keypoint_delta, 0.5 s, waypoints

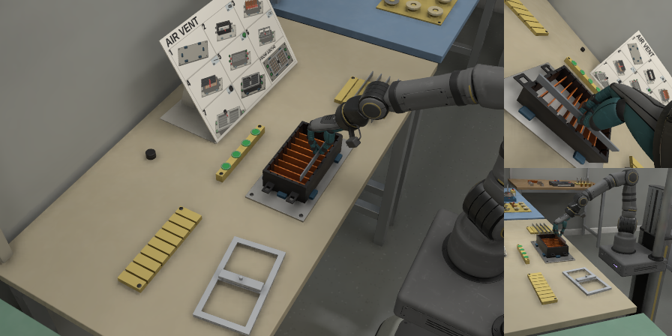R 141 972 1015, -4 100 2, -86 -4 51, 0, tips 12 33 104, 20 45 106, 5 45 106. Base. Camera 1922, -1 71 70, 100 2 0

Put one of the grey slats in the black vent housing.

R500507501t501506498i499496499m500497499 B500500500
